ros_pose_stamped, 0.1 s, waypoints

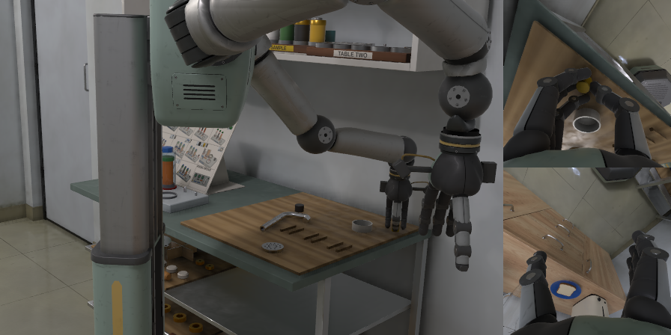R 468 -301 281, 0 0 -100, 0 100 0, 126, tips 0 -75 145, 23 74 147, 0 74 147, -23 74 147. L 553 519 33, 1 6 -100, -20 -98 -6, 15, tips 0 11 143, 23 -4 143, 0 -21 148, -23 -1 143. Base. Camera 190 -1225 614, -4 97 -23, 100 5 2
right_pose: {position: {x: 0.4676, y: -0.3014, z: 0.2808}, orientation: {x: 0.000, y: -1.000, z: 0.001, w: 0.001}}
right_gripper: {position: 0.1261}
right_thumb: {thumb_x: 0.0000, thumb_y: -0.0753, thumb_z: 0.1451}
right_index: {index_x: 0.0230, index_y: 0.0737, index_z: 0.1467}
right_middle: {middle_x: 0.0000, middle_y: 0.0737, middle_z: 0.1467}
right_ring: {ring_x: -0.0230, ring_y: 0.0737, ring_z: 0.1467}
left_pose: {position: {x: 0.5530, y: 0.5193, z: 0.0334}, orientation: {x: -0.995, y: 0.098, z: -0.004, w: 0.029}}
left_gripper: {position: 0.0146}
left_thumb: {thumb_x: 0.0000, thumb_y: 0.0115, thumb_z: 0.1429}
left_index: {index_x: 0.0230, index_y: -0.0035, index_z: 0.1429}
left_middle: {middle_x: 0.0000, middle_y: -0.0209, middle_z: 0.1478}
left_ring: {ring_x: -0.0230, ring_y: -0.0006, ring_z: 0.1426}
base: {forward: 0.0000, left: 0.0000, turn_left: 0.000}

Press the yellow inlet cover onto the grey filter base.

right_pose: {position: {x: 0.4679, y: -0.3006, z: 0.2809}, orientation: {x: 0.000, y: -1.000, z: 0.001, w: 0.001}}
right_index: {index_x: 0.0230, index_y: 0.0736, index_z: 0.1468}
right_middle: {middle_x: 0.0000, middle_y: 0.0736, middle_z: 0.1468}
right_ring: {ring_x: -0.0230, ring_y: 0.0736, ring_z: 0.1468}
left_pose: {position: {x: 0.5508, y: 0.5205, z: 0.0463}, orientation: {x: -0.994, y: 0.102, z: -0.001, w: 0.031}}
left_gripper: {position: 0.0002}
left_thumb: {thumb_x: 0.0000, thumb_y: -0.0008, thumb_z: 0.1374}
left_index: {index_x: 0.0230, index_y: -0.0033, index_z: 0.1421}
left_middle: {middle_x: 0.0000, middle_y: 0.0021, middle_z: 0.1398}
left_ring: {ring_x: -0.0230, ring_y: 0.0004, ring_z: 0.1426}
base: {forward: 0.0002, left: -0.0002, turn_left: 0.000}
